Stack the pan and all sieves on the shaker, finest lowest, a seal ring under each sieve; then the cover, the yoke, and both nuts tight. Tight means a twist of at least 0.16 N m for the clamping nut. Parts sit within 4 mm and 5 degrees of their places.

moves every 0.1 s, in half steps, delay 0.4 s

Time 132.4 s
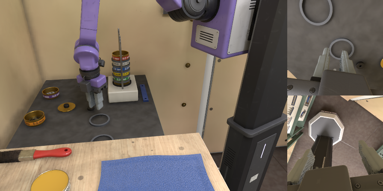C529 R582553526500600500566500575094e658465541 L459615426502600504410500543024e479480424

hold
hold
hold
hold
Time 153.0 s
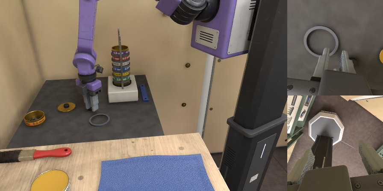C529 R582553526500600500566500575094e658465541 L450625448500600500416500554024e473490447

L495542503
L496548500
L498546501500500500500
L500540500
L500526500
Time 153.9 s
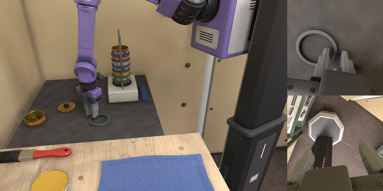C529 R582553526500600500566500575094e658465541 L449635449500600500415500553024e469499447

L500500500
hold
hold
hold
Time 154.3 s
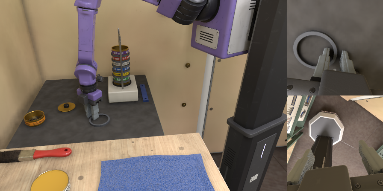C529 R582553526500600500566500575094e658465541 L449636449500600500415500553020e469499447

hold
L501480506
L500458513
L500432529502502499500
L500414542
L501400557502502499500
L500390566502502499500
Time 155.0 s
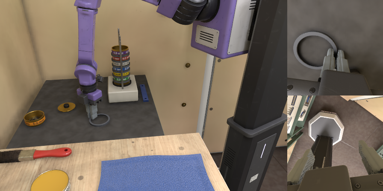C529 R582553526500600500566500575094e658465541 L449635449500600500415500553008e470497448

L501384572501502497500e564412532
L501380577503502496500e570416527
L502380579e574422525
L505380580503502496500
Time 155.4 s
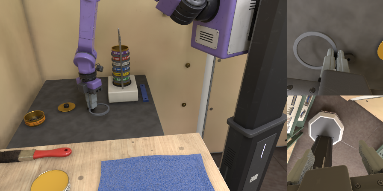C529 R582553526500600500566500575094e658465541 L449622456500600501416499554008e476485452

L506382583
L508382587501502497500
L512386592501502497500
L518390593
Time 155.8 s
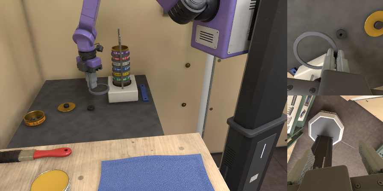C529 R582553526500600500566500575094e658465541 L449603468501600503416499555008e488472457

L526402596
L533418597
L548440597500498500500
L559460596498498501500
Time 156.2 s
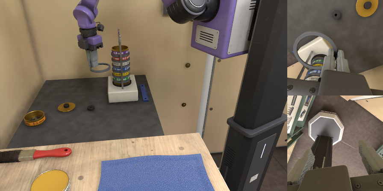C529 R582553526500600500566500575094e658465541 L450585481502600503417500556008e500464461

L572484581496496502500
L575504564495496503500
L564518543495498503500
L548522526
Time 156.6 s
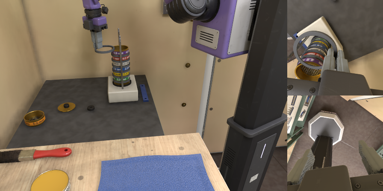C529 R582553526500600500566500575094e658465541 L456572497502600503417500555008e511460466

L526516512
L512510503500500500500
hold
hold
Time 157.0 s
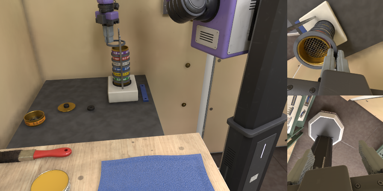C529 R583553526500600500566500575094e658465541 L467572507500600500416500554008e519460472

hold
L500500500
L498502501
L496506500
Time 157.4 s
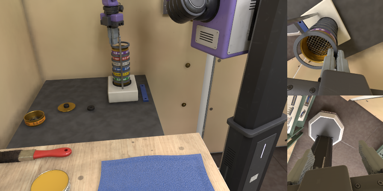C529 R582553526500600500566500575094e658465541 L469574508500600500416500554008e519461473

L496508500
L497510499
L500510500
L500510500
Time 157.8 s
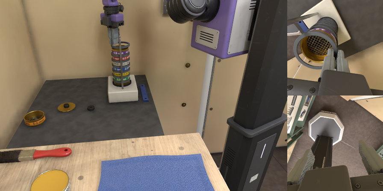C529 R582553526500600500566500575094e658465541 L469574508500600500416500554008e519461473

L500510500
L500510500
L500510500
hold
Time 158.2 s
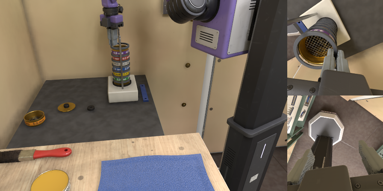C529 R582553526500600500566500575094e658465541 L469575508500600500416500554008e518461474

hold
L502504499500500500509
hold
hold
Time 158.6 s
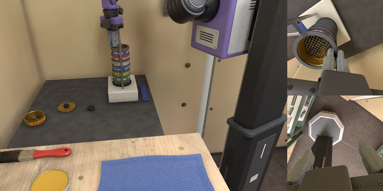C529 R582553526500600500566500575094e658465541 L469577508500600500416500554008e517462474

L498498501
hold
hold
hold
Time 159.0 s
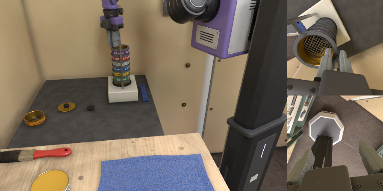C529 R582553526500600500566500575094e658465541 L469577508500600500416500554017e517462474

hold
hold
L497492499
L496484495
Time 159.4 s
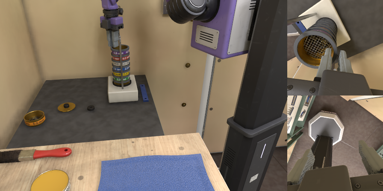C529 R582553526500600500566500575094e658465541 L469577508500600500416500554017e517462474

L489476490
L478476482498502501500
L457480465496506502500
L437488450495508503540
L418506435495510504540
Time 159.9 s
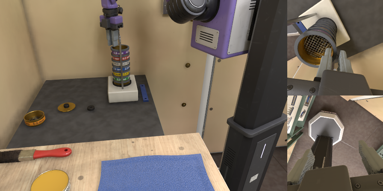C529 R582553526500600500566500575094e658465541 L468575507500600500416500554017e518461473

L406524423494510505540
L400544415494512505533
L397556414492512506500
L399564413492512506500
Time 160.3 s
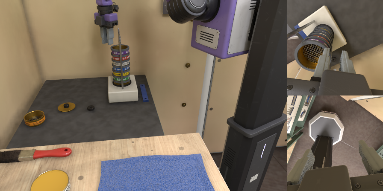C529 R583553526500600500566500575094e658465541 L460572501499600498418500557055e514461471

L400568415493512508500
L402570414493512508500
L402572416493514508500
L402574416493514508500
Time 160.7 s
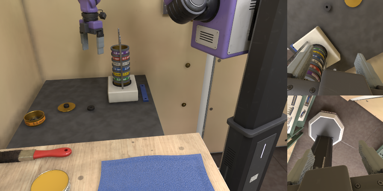C529 R582553526500600500566500575094e658465541 L444580488496600495422500562088e502466469

L402576416493514508500
L402578416493512508500
L403578417494512507500
L405578417495512509500
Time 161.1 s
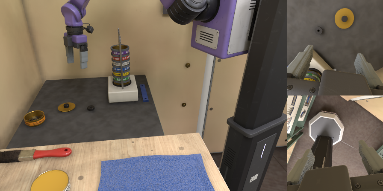C529 R582553526500600500566500575094e658465541 L429591475493599491426500568088e489476466

L406578418495512509500
L409578419494512510500
L410578423494512510500
L416572429495512509500
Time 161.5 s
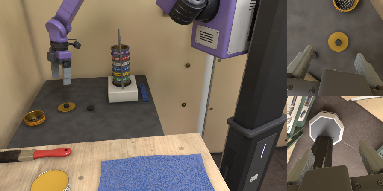C529 R582553526500600500566500575094e658465541 L413604461489599489431501573088e477488461

L425566436497510508500
L441554450496508506500
L459542464498506505500
L475526481
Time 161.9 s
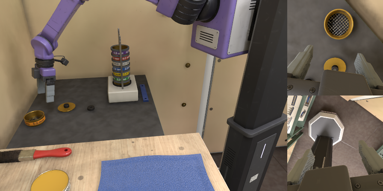C529 R582553526500600500566500575094e658465541 L399616449484598486436501577088e469504455

L489514492
hold
hold
hold
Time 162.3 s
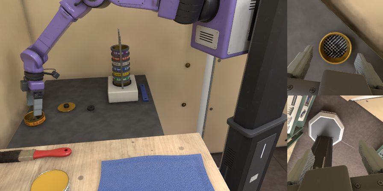C529 R582553526500600500566500575094e658465541 L391624442481597485439500579088e466516450

L499518503
L499534503
L499548503
L498548501
L498536501
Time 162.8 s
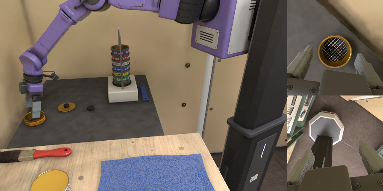C529 R582553526500600500566500575094e658465541 L391624442481597485439500580088e466517450

hold
hold
hold
hold
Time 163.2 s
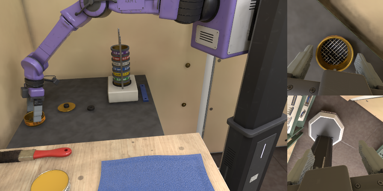C529 R582553526500600500566500575094e658465541 L390631442481597485439500579088e466525450

L500500500500500500478
hold
hold
hold
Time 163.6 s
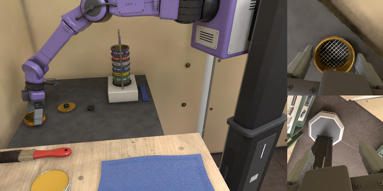C529 R582553526500600500566500575094e658465541 L390633442481597485439500579088e466526450

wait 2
L508480507500498500500
L518460516
L534438530500494500500
L549424543499492498500e515396531
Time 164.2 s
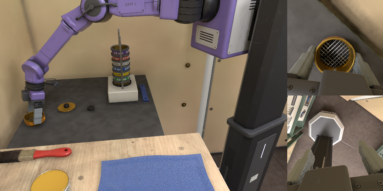C529 R582553526500600500566500575094e658465541 L390633442481597486439500579077e466526450

L566414555499490498500
L576406563499490498500
L584402569501488497500
L586402570501488497500
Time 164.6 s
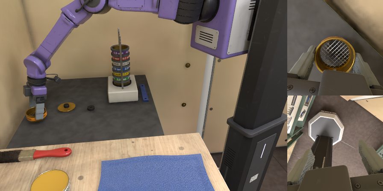C529 R582553526500600500566500575094e658465541 L394626446481597485438499578077e467515453

L590402573501486497500
L592404572501486497500
L592406574501486497500
L593408575500488496500
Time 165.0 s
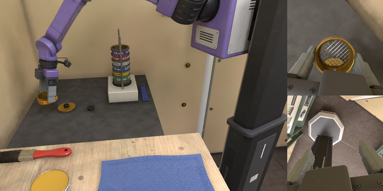C529 R582553526500600500566500575094e658465541 L407611456482597485433499574077e473496461

L594410577501488497500
L596410576501488497500
L598412575501486497500
L600414576501486497500
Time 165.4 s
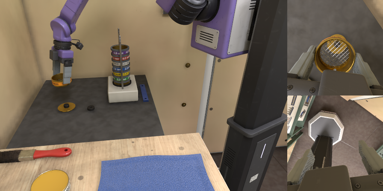C529 R582553526500600500566500575094e658465541 L421596468484597485428499569077e486481469

L603418577499486498500
L606422578499488498500
L608430577499488498500
L614438577499488498500e605470508
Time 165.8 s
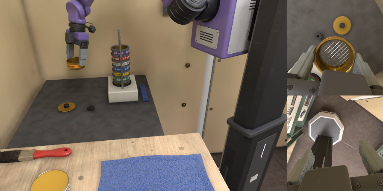C529 R582553526500600500566500575094e658465541 L436582480486598484423499564077e502470474

L618454572497488499500
L620470567497490499500
L613490552496492500500e576490502
L602506538496494500500e550490494
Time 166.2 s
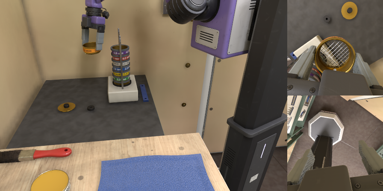C529 R582553526500600500566500575094e658465541 L452570492487598483419499559077e520463477

L577518523e524492491
L553522513498498501500e508496494
L528518507
hold
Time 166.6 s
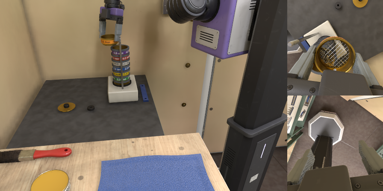C529 R583553526500600500566500575094e658465541 L470567501487597481416500555077e533461478

L505504502
hold
hold
hold
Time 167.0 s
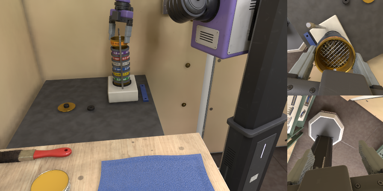C529 R582553526500600500566500575094e658465541 L476570502487597480416500554077e535460477

hold
L499504498e489498496
L499506498e484498494
L501510497e480498494
L501510497e483500497
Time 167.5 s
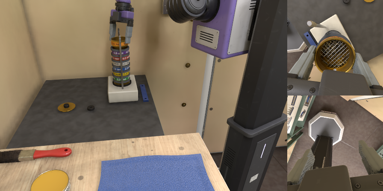C529 R582553526500600500566500575094e658465541 L477570502487597480416500554077e535460477

L502512499
L502510499
L502510499
L502510499
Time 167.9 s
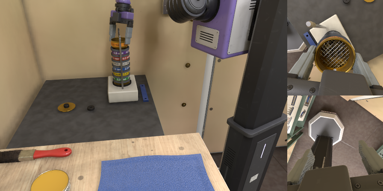C529 R582553526500600500566500575094e658465541 L477572502487597480416500554077e532460476

hold
L500506500
hold
L500502500500498500510
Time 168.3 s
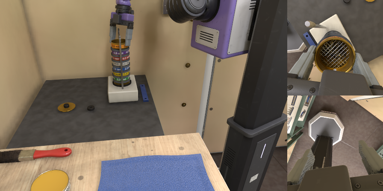C529 R582553526500600500566500575094e658465541 L477573502487597480416500554077e531460477

L500500500500498500509
hold
hold
hold
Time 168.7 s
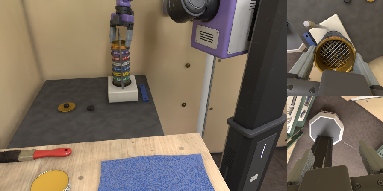C529 R582553526500600500566500575094e658465541 L477574502487597480416500554078e531461477

hold
L499484498
L496468497
L492458497
L487458495
L472462493
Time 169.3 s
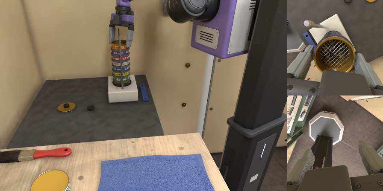C529 R582553526500600500566500575094e658465541 L477574502487597479415500553086e531461477

L455466488499502498464
L428478479
L409496466498504501500
L396524454496504502500
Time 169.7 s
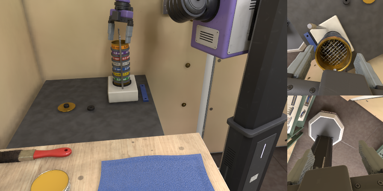C529 R582553526500600500566500575094e658465541 L476568502487597480415500553086e532459474

L392550445495504504500e416530513
L397572441494502505500e407540520
L400588439e406550520
L406598441495500504500e405560523
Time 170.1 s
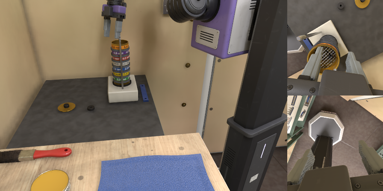C529 R583553526500600500566500575094e658465541 L465565498487597479416500554050e524459473

L410604441495500504500
L414608444495500504500
L416610445495500504500
L419614446
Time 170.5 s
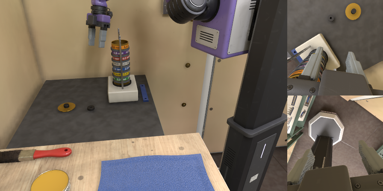C529 R582553526500600500566500575094e658465541 L448576489486596477417501555050e509466476

L421614445498500505500
L422614446498500505500
L425612449498500505500
L432604455497498504500
